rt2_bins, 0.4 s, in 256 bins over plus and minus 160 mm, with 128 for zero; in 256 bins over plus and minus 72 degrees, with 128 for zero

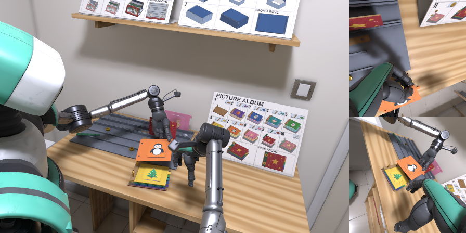R 482 19 168, -1 -2 -100, 6 100 -2, 86, tips 15 -4 124, 24 97 126, 6 97 125, -10 41 66, -21 39 60. L 544 261 128, -17 -94 -31, -30 -25 92, 0, tips 15 -40 124, 23 -52 125, 6 -52 125, -10 -43 55, -22 -41 51. Base. Camera 147 -502 679, 42 78 -45, 89 -44 8

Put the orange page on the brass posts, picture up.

0 128 128 128 128 128 128 28 128 128 128 128 128 128 128 128 128 128 128 128 128 128 128 123 93 102 106 143 127 254 128 128 128 128 128 128 128 128 128 128 128 128 128 128 128 128 128 128
